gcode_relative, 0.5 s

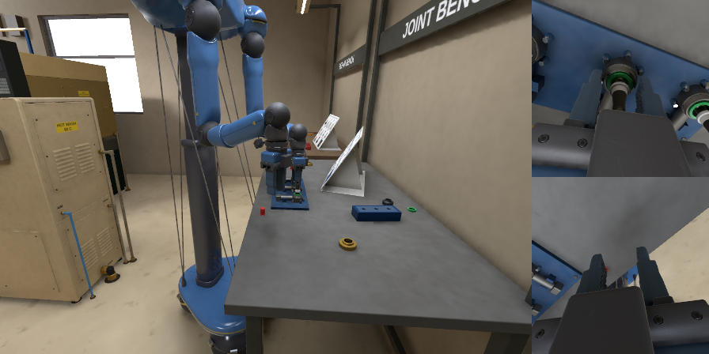R 364 -318 148, 0 0 -100, -34 -94 0, 38. L 359 25 55, 0 0 -100, 42 -91 0, 42. Base. Camera 568 -1009 424, -31 90 -31, 95 33 0

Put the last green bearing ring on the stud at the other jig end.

T2 G91 G1 X-3.2 Y-0.1 Z45.9
